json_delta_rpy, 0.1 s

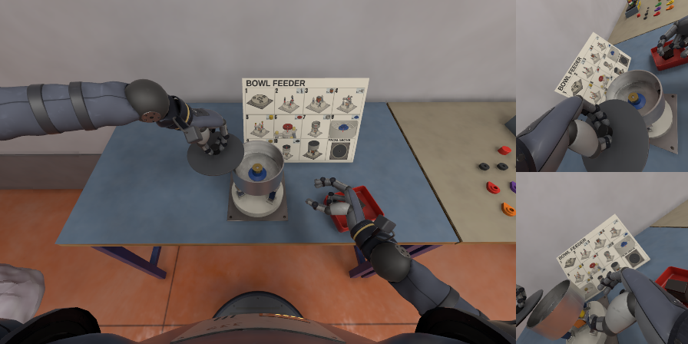R 411 -153 169, 47 83 -31, 87 -50 0, 46, tips 15 16 124, 24 77 125, 6 77 125, -10 40 66, -21 39 59. L 513 113 237, 0 0 -100, -72 70 0, 15, tips 15 -29 124, 24 -59 125, 5 -60 125, -10 -43 56, -22 -42 51. Base. Head 0 55. Camera 122 0 678, 57 0 -82, 0 -100 0

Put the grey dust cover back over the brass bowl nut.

{"left": {"position": {"x": -2.8, "y": -22.8, "z": -0.1}, "rotation": {"roll": 0.1, "pitch": 0.0, "yaw": 2.9}, "grip": 0.00}}
